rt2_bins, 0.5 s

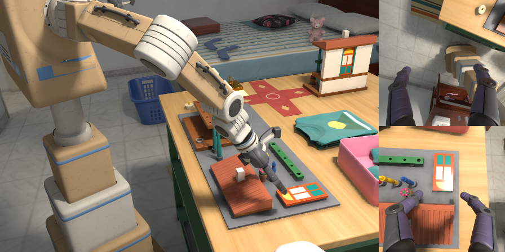R 360 -594 867, 49 -19 -85, -37 -93 0, 78, tips 0 -47 146, 0 47 147. L 358 307 1109, 0 0 -100, 0 -100 0, 126, tips 0 75 146, 0 -74 147. Base. Camera -229 -1121 1457, 47 75 -47, 82 -56 -7

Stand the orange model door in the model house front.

0 136 123 113 127 127 128 97 128 128 128 128 128 128 128 128 128 128 128 128 0 128 128 128 128 128 128 128 128 128
